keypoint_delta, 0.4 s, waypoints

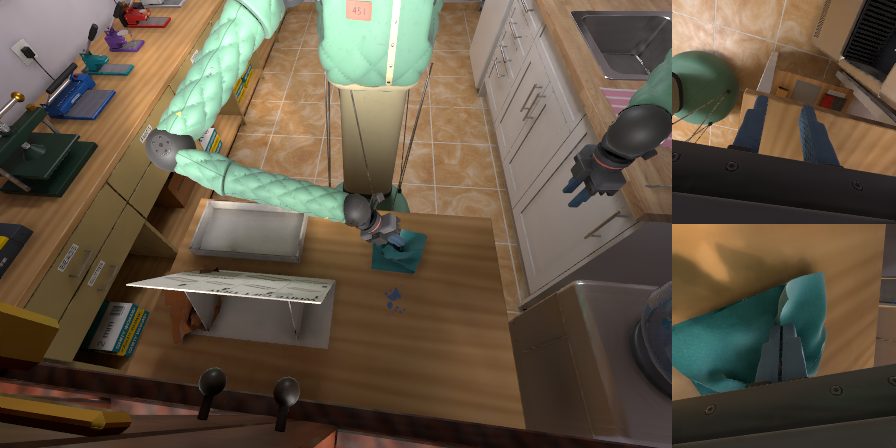R 151 843 452, 67 74 -8, 74 -67 -8, 1. L 550 640 460, 0 100 0, -8 0 -100, 33. Base. Camera 868, -4 85 53, 100 5 0

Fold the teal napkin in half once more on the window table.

R486492501503497500496503501 L500500500500500501500500501 B500500500
